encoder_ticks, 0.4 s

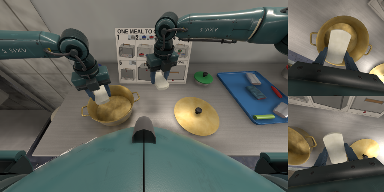R joints 104 25 -102 97 -78 83 -130, 454 -69 152, 0 0 -100, 35 -94 0, 52. L joints 107 49 -107 123 -83 81 -89, 373 177 138, 1 0 -100, 34 -94 0, 52. Torso joints 405. Base. Head 0 52. Camera 105 0 476, 62 0 -79, 0 -100 0
3226,2330,890,3147,1155,2993,564,52,3271,2609,833,3447,1108,2969,1039,52,405,0,0,2048,2048,2639

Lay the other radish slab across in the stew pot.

3226,2330,890,3147,1156,2993,564,46,3201,2618,792,3478,1011,2916,1079,46,405,0,0,2048,2047,2639
